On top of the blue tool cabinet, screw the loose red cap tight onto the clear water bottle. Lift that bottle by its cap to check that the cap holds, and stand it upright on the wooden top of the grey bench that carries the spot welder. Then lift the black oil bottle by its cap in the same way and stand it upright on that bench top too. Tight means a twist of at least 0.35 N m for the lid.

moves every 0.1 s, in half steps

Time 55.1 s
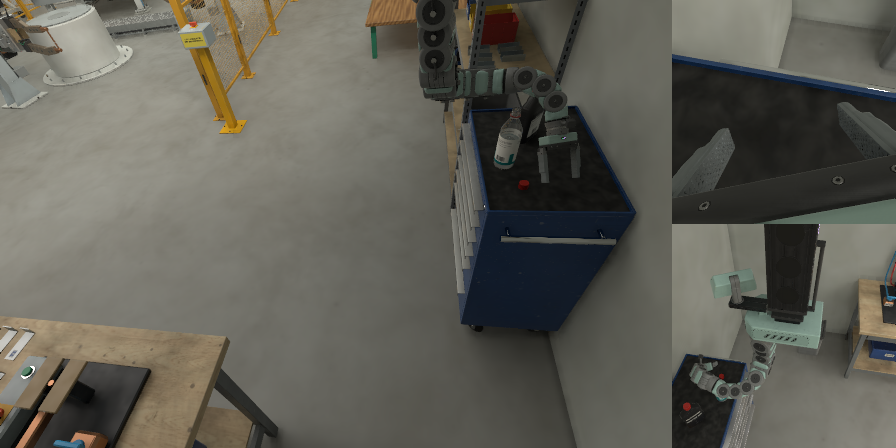C545 R664723491504577437403487478110e614664567

R500500500500500500497
R500492498499488510500e500506496
R503480494500466528492e503504494
R507468491498446544500
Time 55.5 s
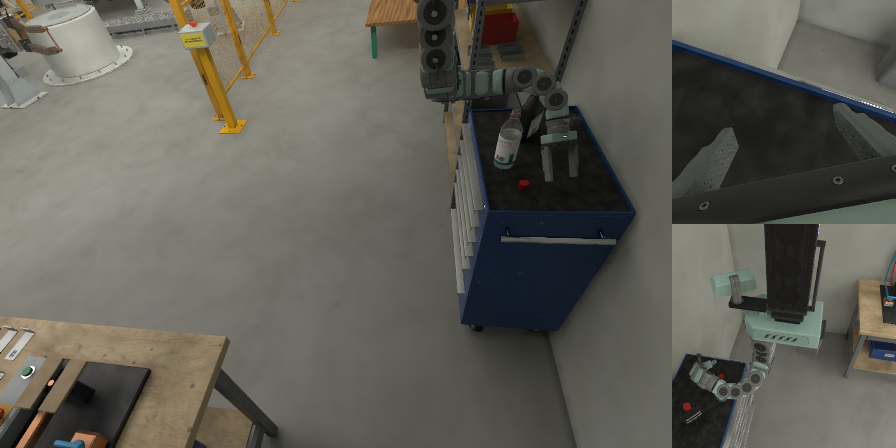C545 R664720490504578437411474462102e614665566

R511460491497434554495
R511458489495428558500e516484495
R509456487495426560500e515492493
R505462488495436554500
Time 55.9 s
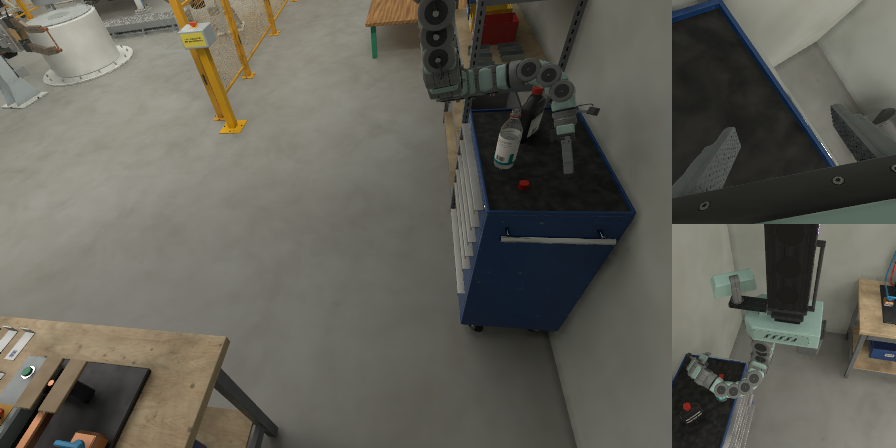C545 R666711487504577437458444428097e618661565

R505472492498450544500
R505482494498468528500
R502490496499486512503
R500498500
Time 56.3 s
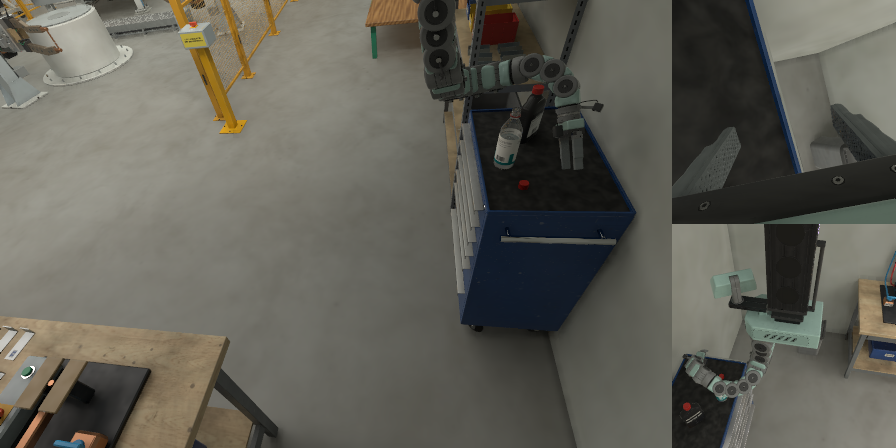C545 R667708487504578437483438423097e620658565

hold
hold
R500500500500500498503
R500500500500500498495
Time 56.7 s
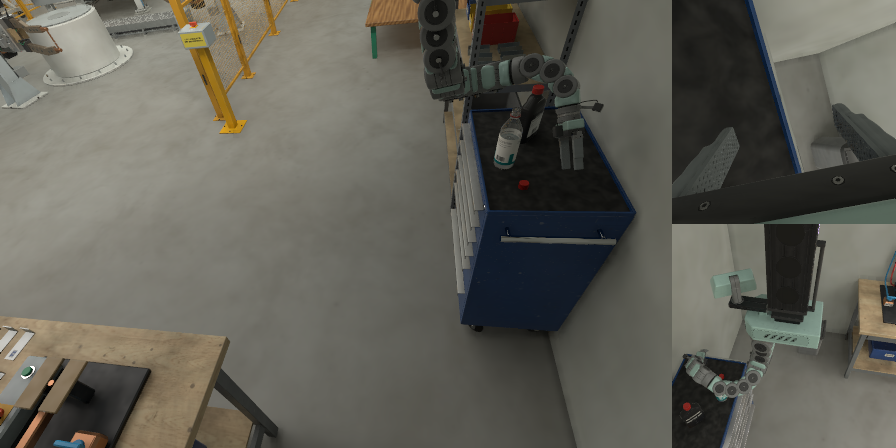C545 R667708486504578437482438423100e620658565

hold
hold
R502500500500500500505
B497496503
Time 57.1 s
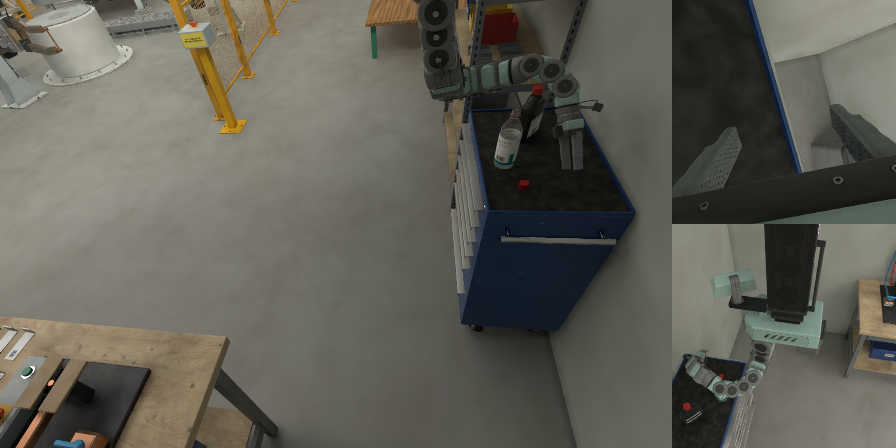C545 R667708487504578437482438423095e620658565

R500500500 B493489508
B488482513
B483475518
B479469523
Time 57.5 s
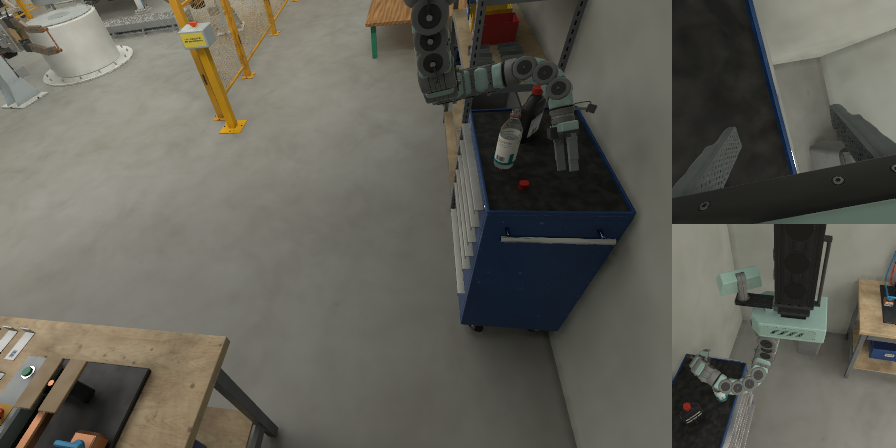C545 R662708485507578437486438422095e612658562

B475463527
B472458531
B469453534
B467449537
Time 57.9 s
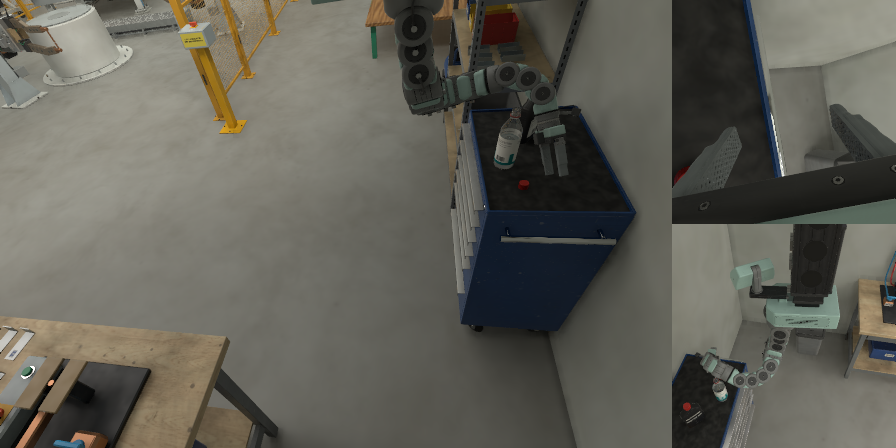C545 R651708481513577438494438421095e595658553

B466446539
B464444541
B463443541
B463443541
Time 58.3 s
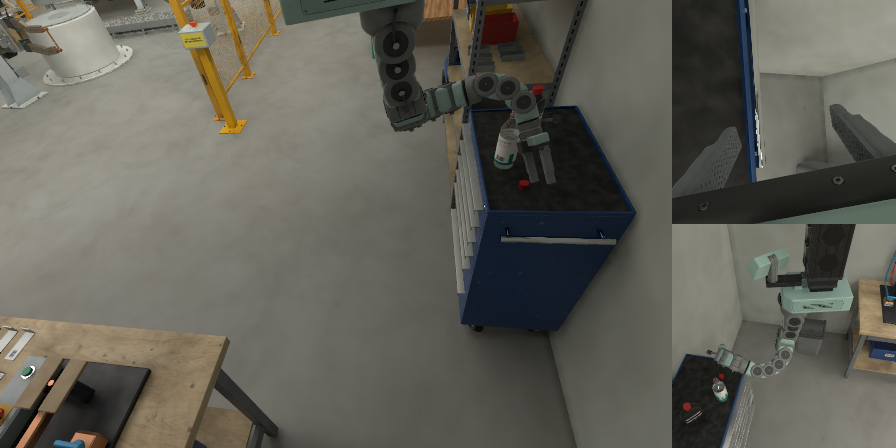C545 R637708473521577440504438421095e573658538

B464444541
B465445541
B466447539
B468450536
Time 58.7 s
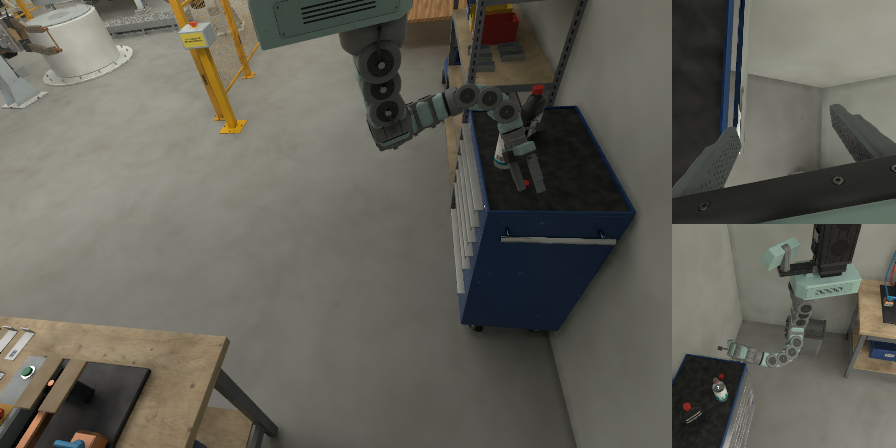C545 R626708465528577443513438422095e554658521

B470455533
B473460530
B477465526
B481471521
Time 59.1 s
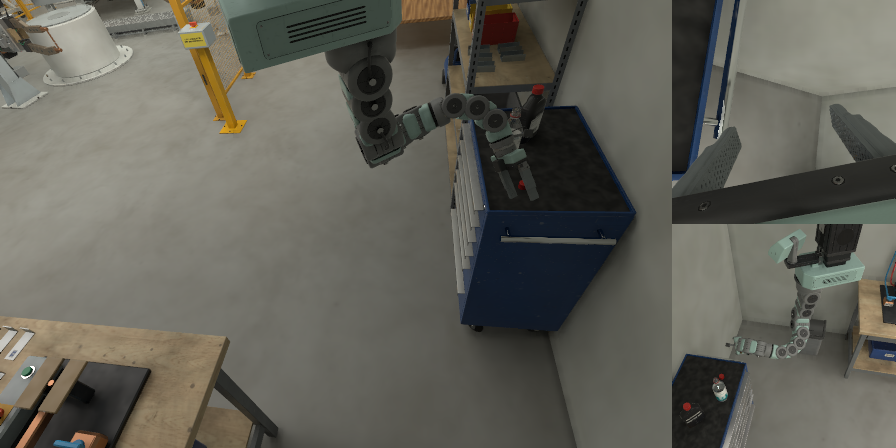C545 R618708458533577446520438424095e541658507

B485477516
B489484512
B494491507
hold
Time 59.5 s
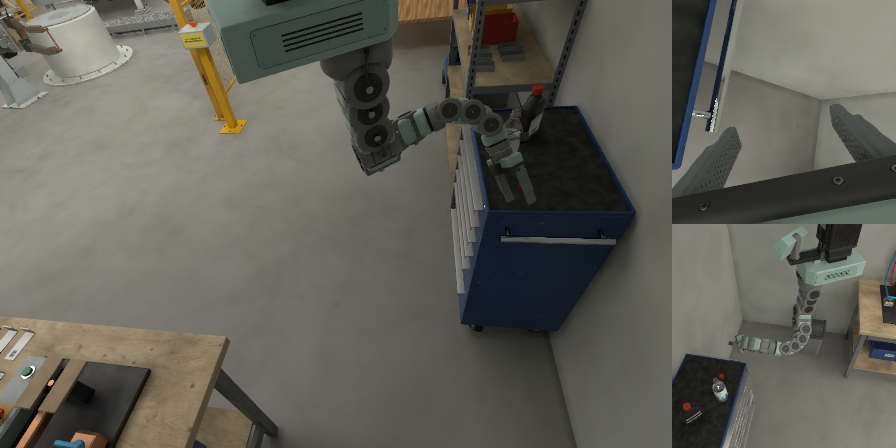C545 R616708456535578447523438424095e536658501

hold
hold
hold
hold
R519496510494490497503
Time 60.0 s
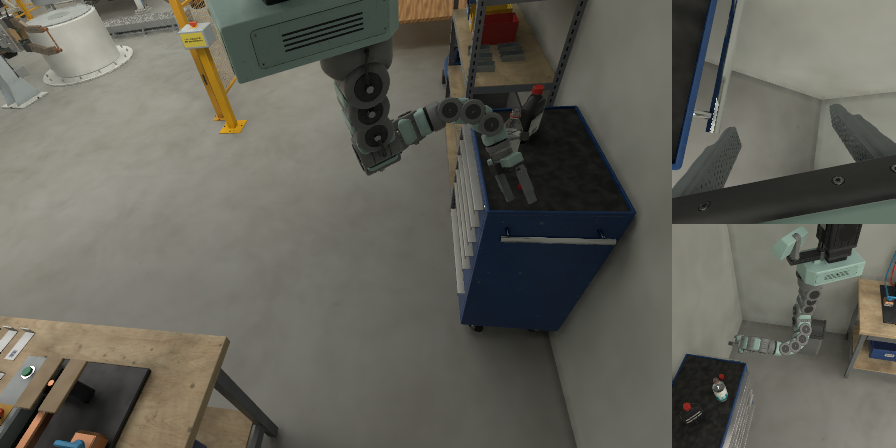C545 R616708456535577447523438425095e536658501

R542494522484476495496
R573500539472456494500
R600510549462438493495
R619522557454424494500
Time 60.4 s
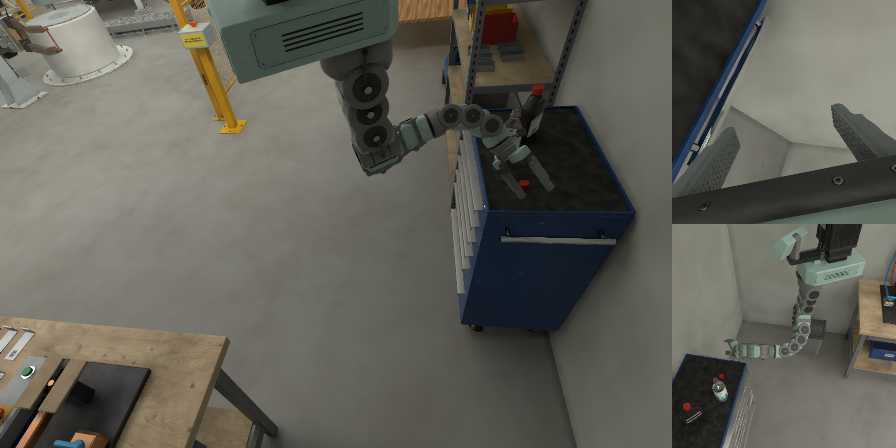C545 R634709464557563447542423452097e536664500

R625528557450414496490
R623526559446412495500
R617522559444414495500
R615514560442416493500
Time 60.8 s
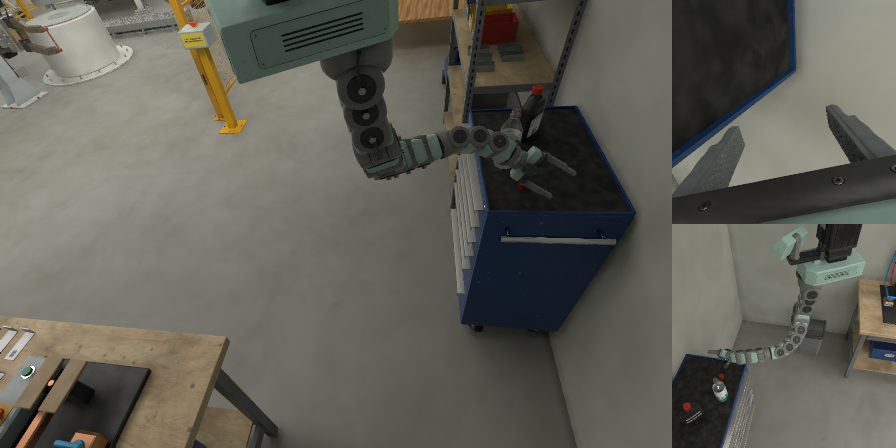C545 R659714476583544467551416516088e542676492

R613506564441418491496
R606504572439418489500
R600502575437418488500
R588504574433418488500
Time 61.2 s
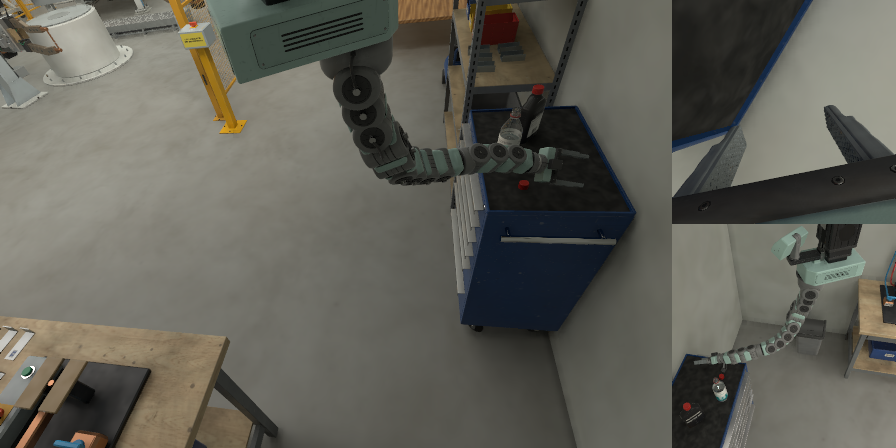C545 R682713491596529501519435573084e556681479

R578506571433420488497
R563510564433420488507
R549512557433420490500
R528514545434420492500e615424404
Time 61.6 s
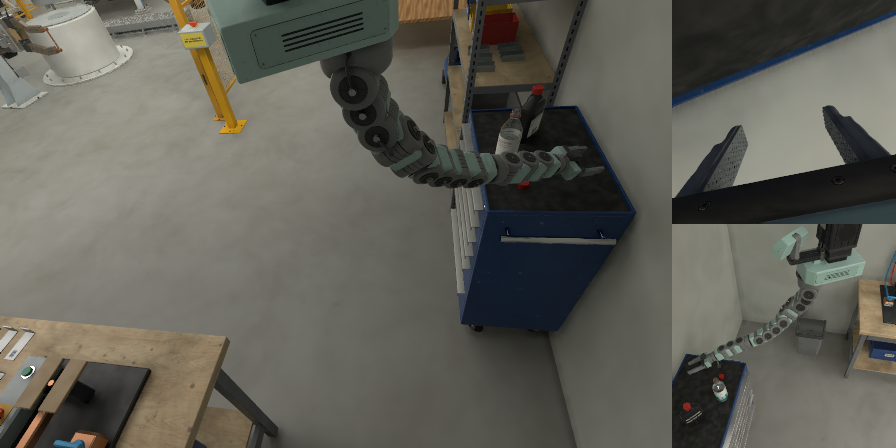C545 R693714504588530538467479592081e575677464

R511512535434420494496
R492508523434420496500
R475508514436422498494
R458508498438424501500
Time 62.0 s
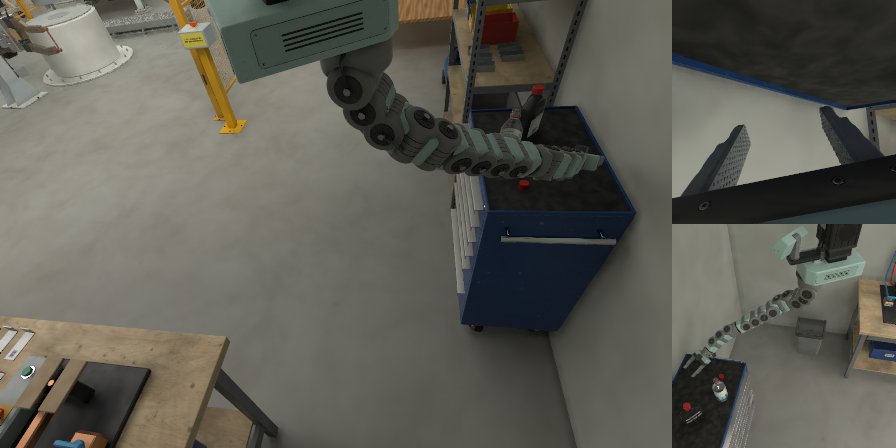C545 R691716509562549561424520562075e596658449

R447508489438426503500
R442508479437430505500e578362505
R434508474439436507496
R430504474441446511500
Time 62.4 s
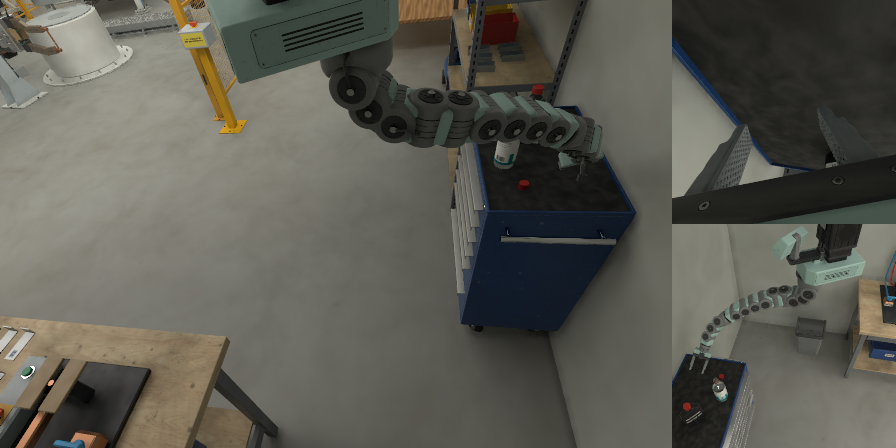C545 R678718504533576556407535509071e610633448

R424506479442456517500
R414504496446468523500
R397506509445478529497
R382508516445492529500
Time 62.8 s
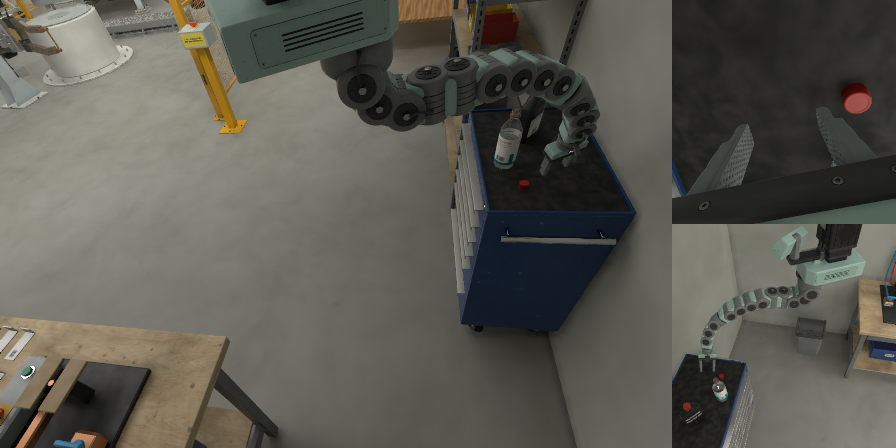C545 R659720503511595528404517480068e614613466

R382510516448502525500
R403514510456506520500
R436510500467506511500
R468504495481504506500
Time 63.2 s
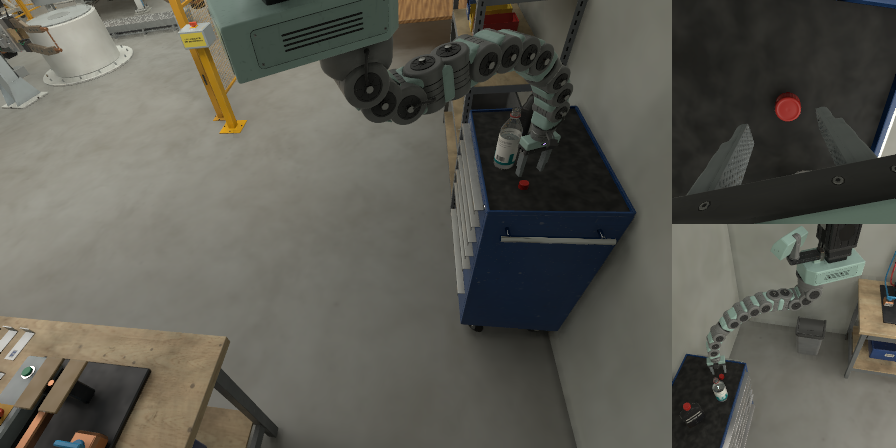C545 R641722505501600502402501481068e608607486

R488500499492500503503
hold
hold
R502500500
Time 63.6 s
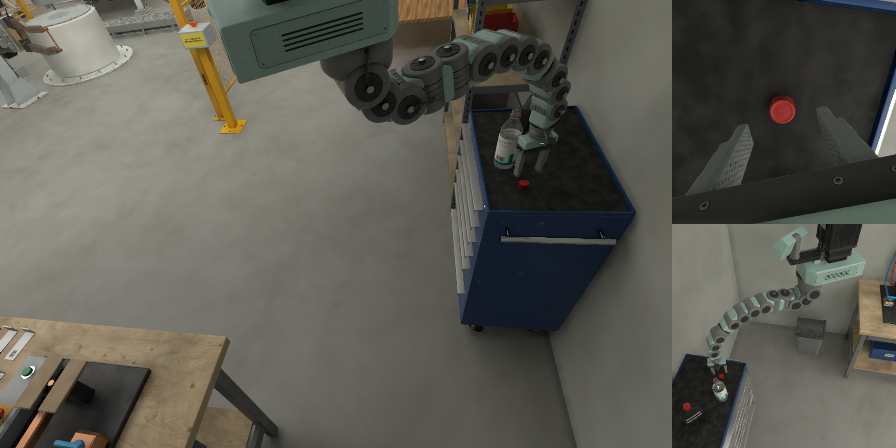C545 R641722504500600500402500481071e607607488

R502500500500500500497
hold
hold
hold
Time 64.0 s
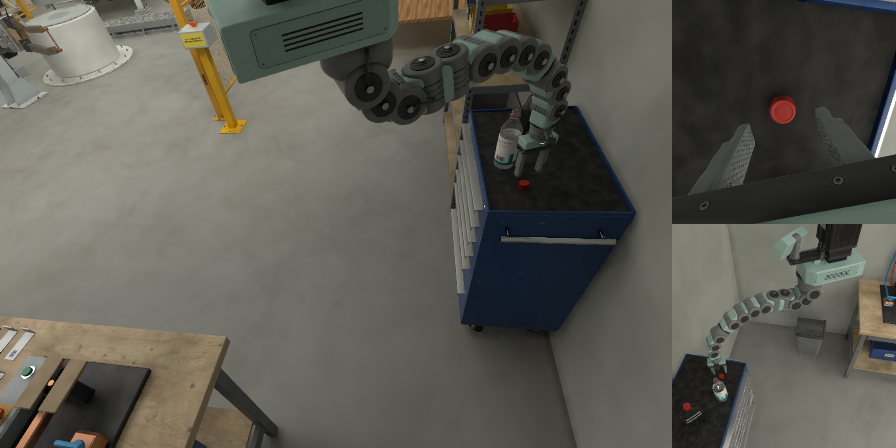C545 R641722504500600500402500481066e607607488

R500522500500500500490
R502546498500500500483
R500560498
R496560498500500500497
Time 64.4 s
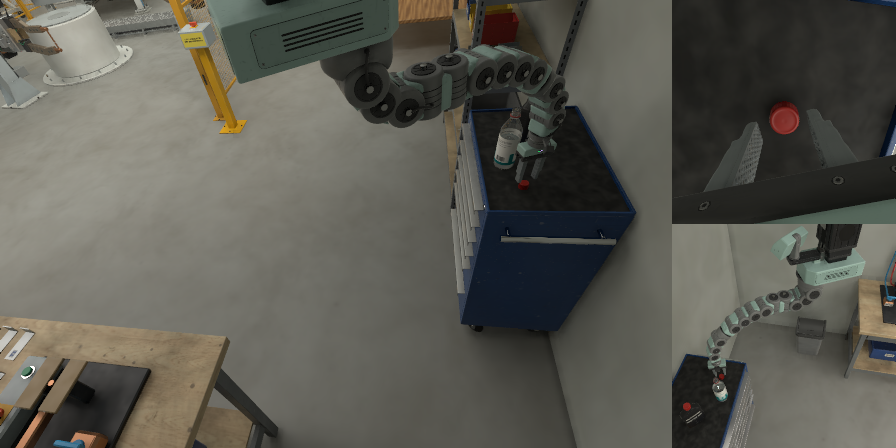C545 R642731504499600500402499481046e607616487

R498550500
R496542500
R502524502
hold
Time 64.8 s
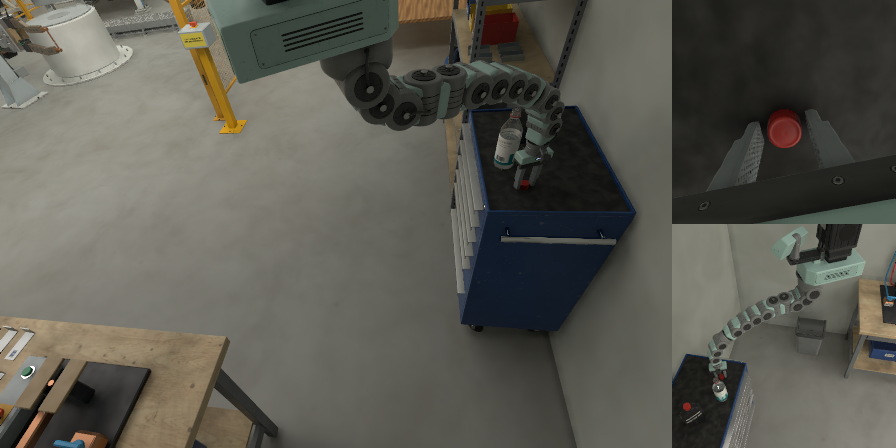C545 R641738504499600500402499481046e605626486

hold
R500498500500502498460
R498500498500502500460
R498500500500500500460
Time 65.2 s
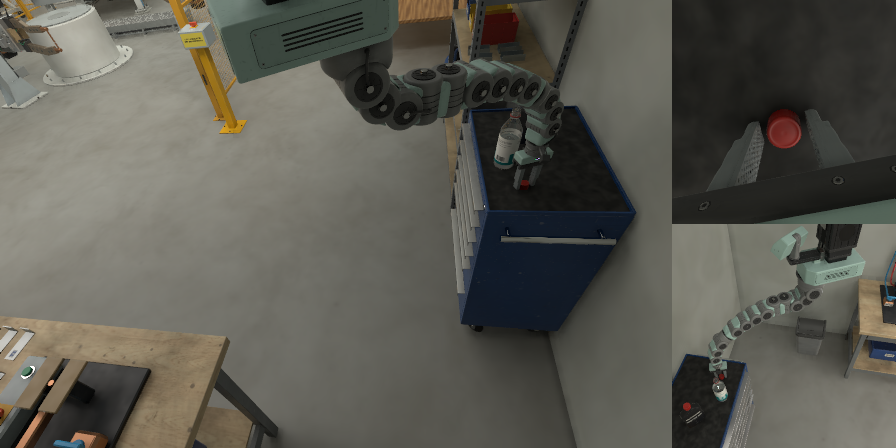C545 R641738504500600500402500482042e605626486

hold
R500502500500500500462
hold
hold
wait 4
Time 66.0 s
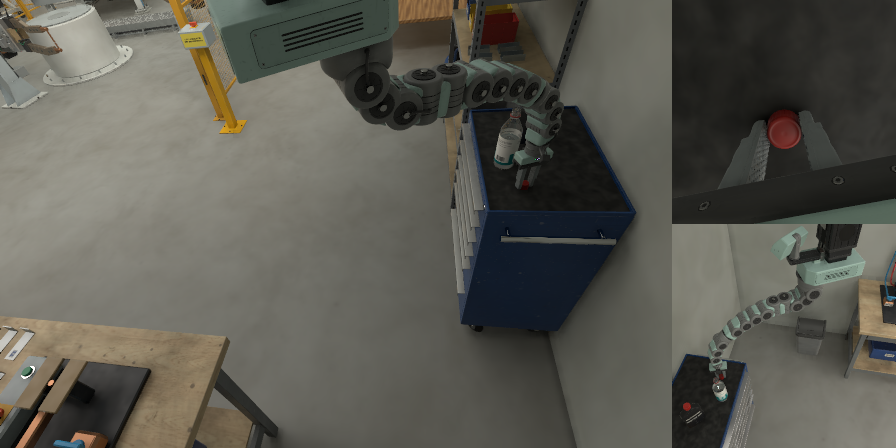C545 R641738504500600500402500482033e605626486

R504482502500492500500
R508462503500486500500
R514440505500480500500
R515432507500476502500
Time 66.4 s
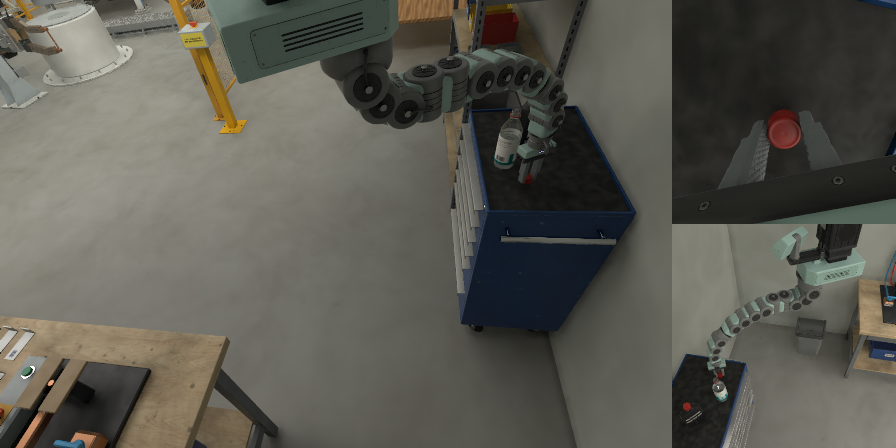C545 R643729505501600500404501471033e607618487

R514442505500480502500
R508462505500486502500
R506480503500492502500
R502492500
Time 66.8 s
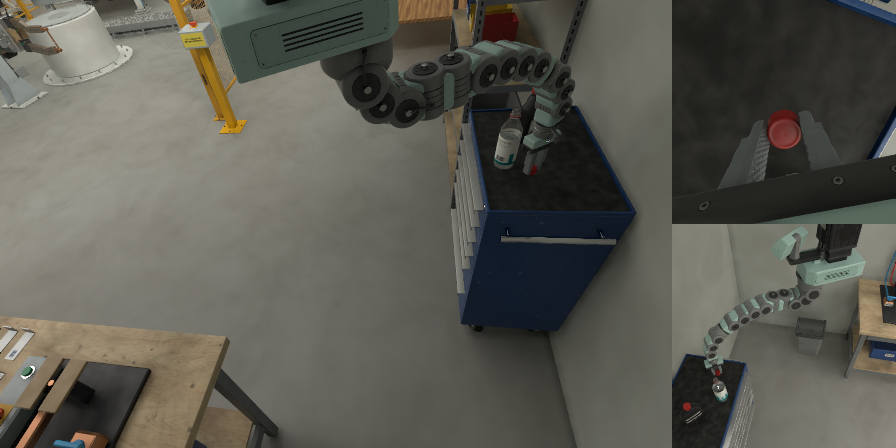C545 R645722506500600500408500462033e608611487

hold
hold
hold
R502478500500494500500
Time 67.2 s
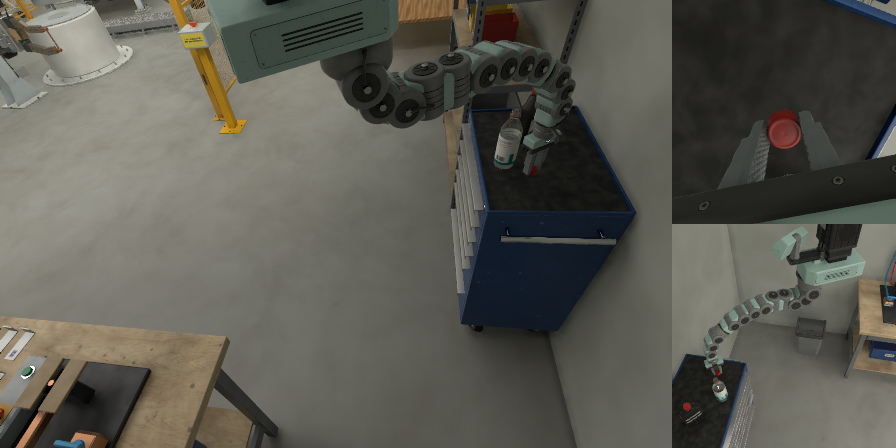C545 R645722506500600500408500462033e608611486

R506452503500488500500
R519428508500474500500
R531418515500462502500
R534404519500456500500
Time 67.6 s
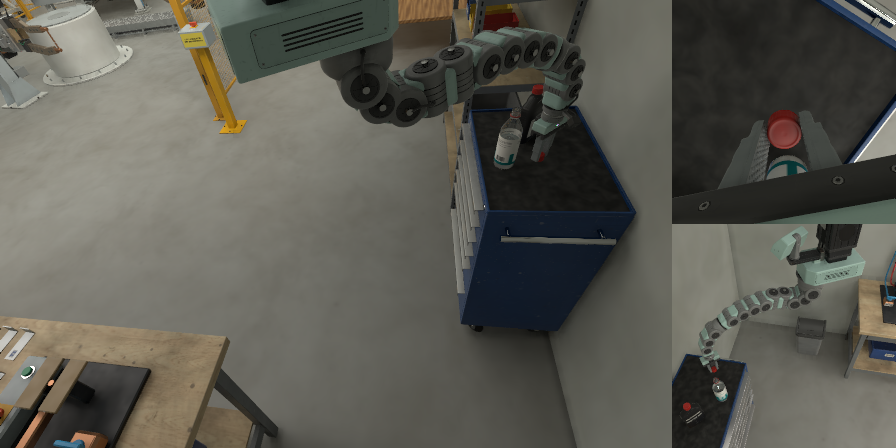C545 R649706508500600500418500443033e609602486

R527400516500454500500
R519396516500452500500e499458490
R507398515500450502500e497464488
R498398520500446502500e493462491
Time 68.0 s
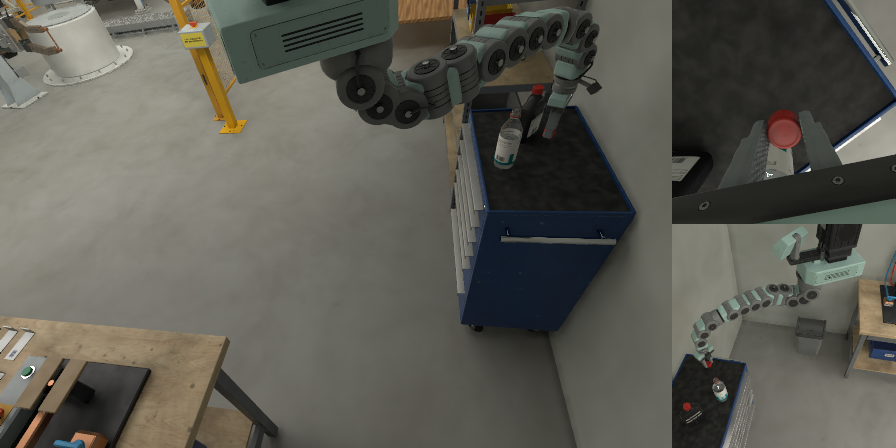C545 R652684511501600500442501418033e608591485

R491402529500444502500
R478418550500440502500
R464438567500438502500
R451466582500440502500
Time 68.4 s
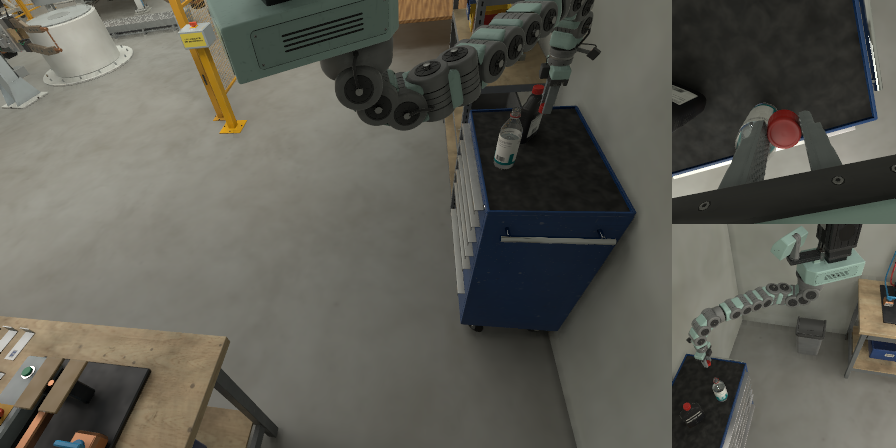C545 R647668522501600500482500402033e604585487

R444490585500446502500
R440508585500452502500
R449514578502458500500
R467522551502472500500
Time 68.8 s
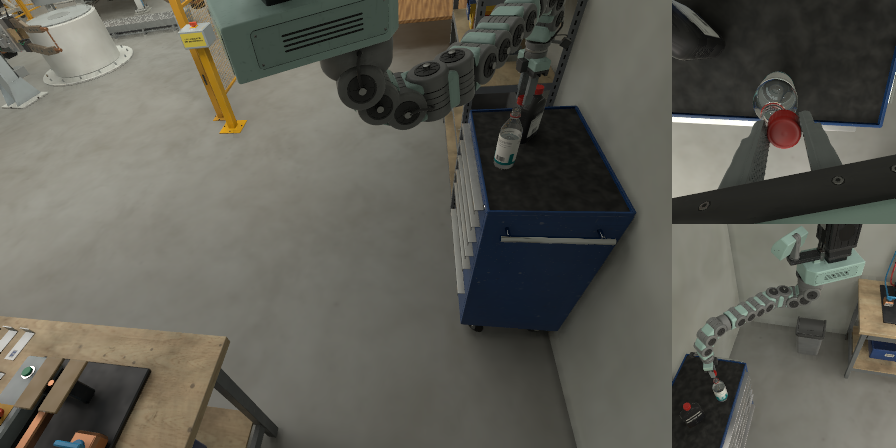C545 R636670539500600500515500401033e598589499

R484530525500486500500
R495528508
R497518506
R502508500
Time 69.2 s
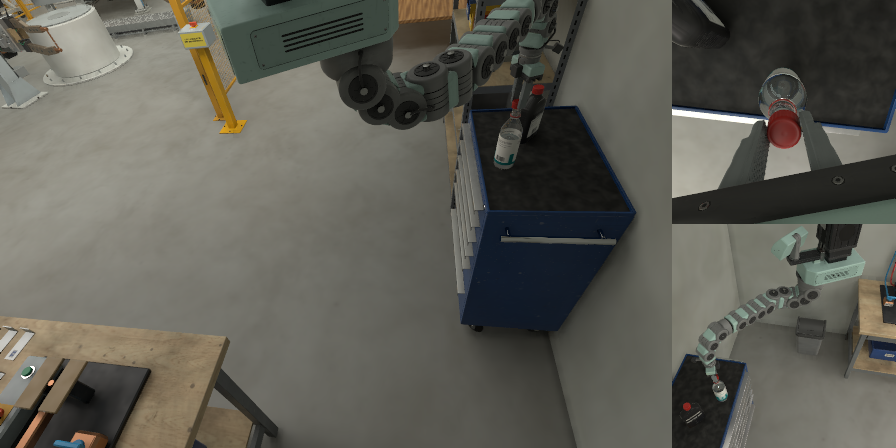C545 R634675540500600500519500402033e597592501

hold
hold
hold
R502506502
R502510504
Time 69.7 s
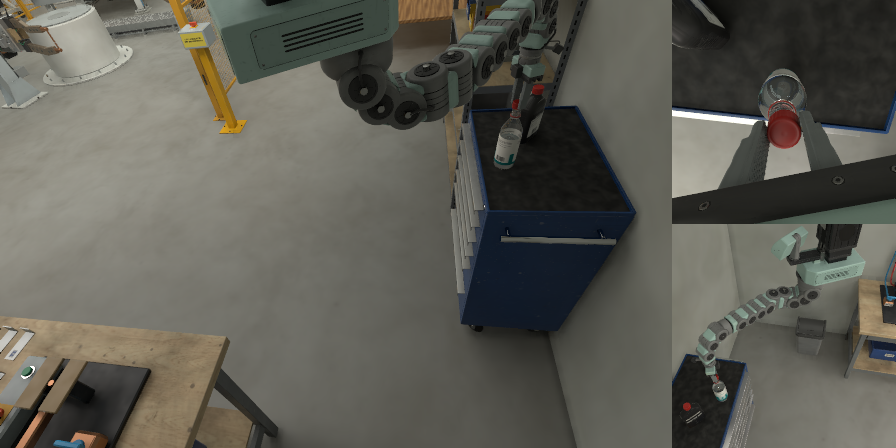C545 R635676540500600500518500402033e597592502

R502512502
R502510500
R500510500
R500510500
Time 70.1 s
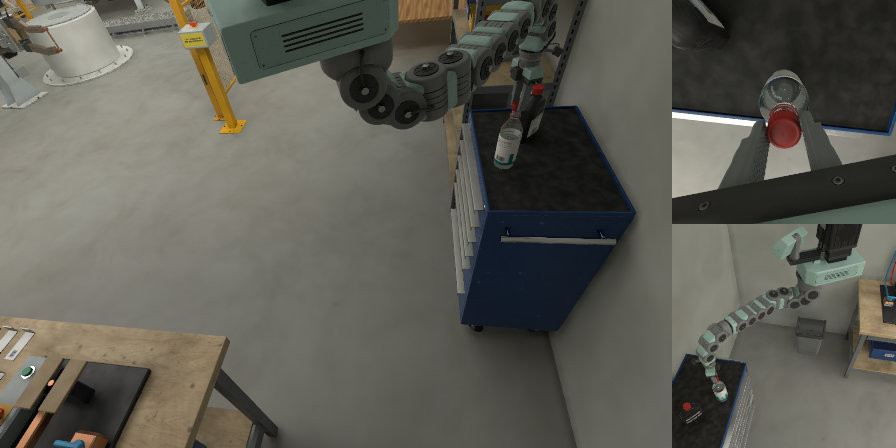C545 R635678541500600500518500402033e597594502

hold
hold
hold
R498506500
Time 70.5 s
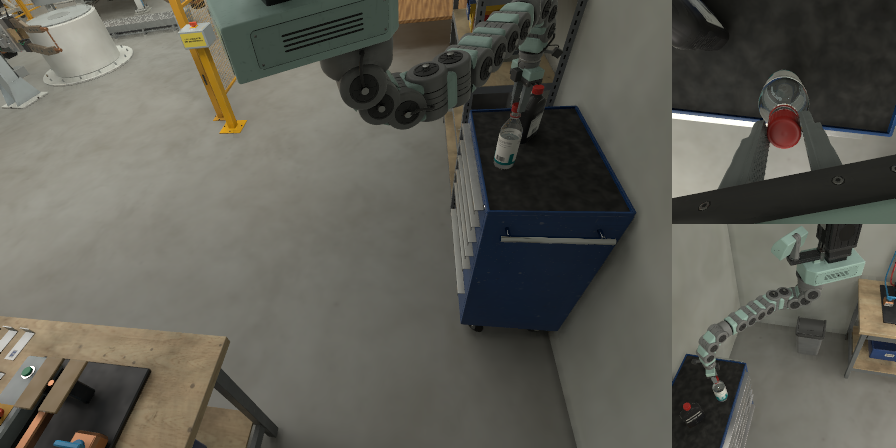C545 R635679541500600500518500402033e597594502

R498514500
R498518500
R500516500500506500500
R500510498500542500500
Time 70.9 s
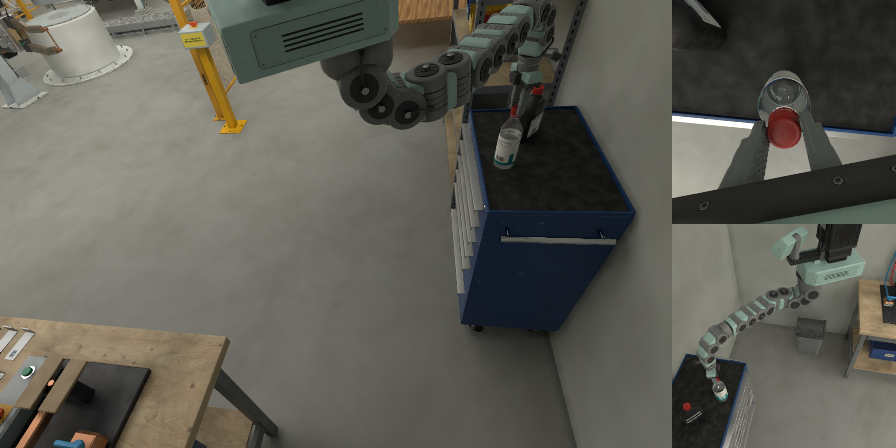C545 R635681541500600500513500401033e597596502

R498508498500582500500
R498508498500596500500
R498510498500594500500e500486502
R496510498500588500500e499492506
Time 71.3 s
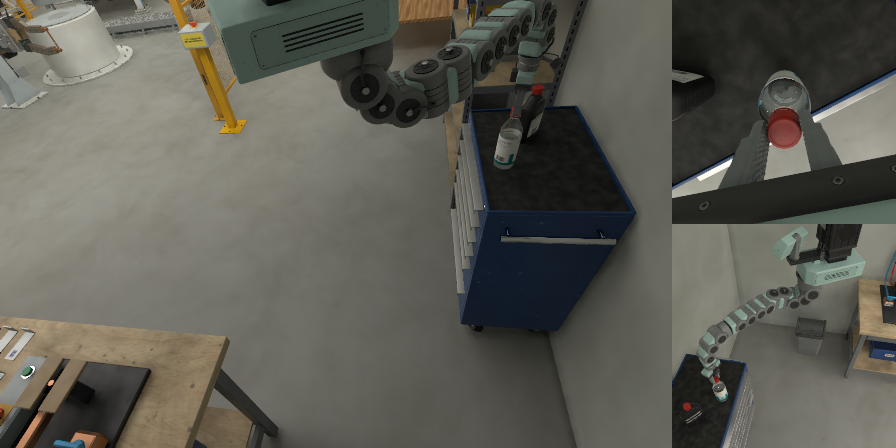C545 R635681541500600500449500414033e597593503

R496510498500586500500e498502502
R498510500500586500500
R496510498500592500500e500506504
R498510500500600500500e500516500
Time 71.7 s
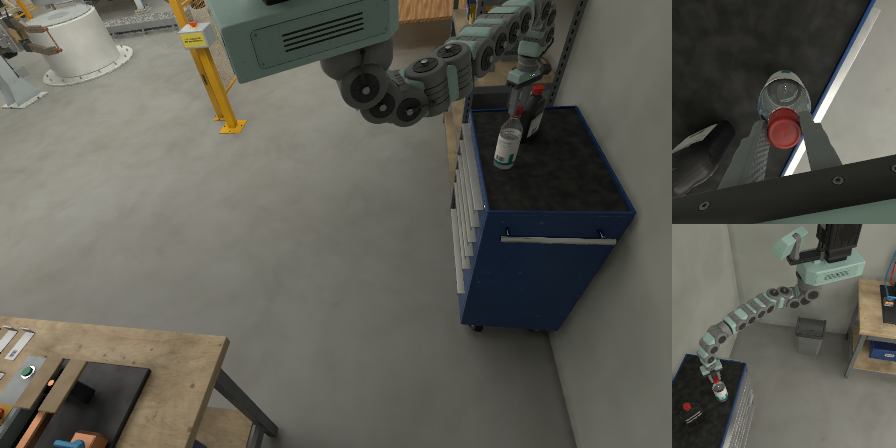C545 R635681540500600500408500462033e597591503

R498512500500598500500e500516498
R496512498500592500500
R496514498500588500500e498504500
R496514498500588500500e500512498
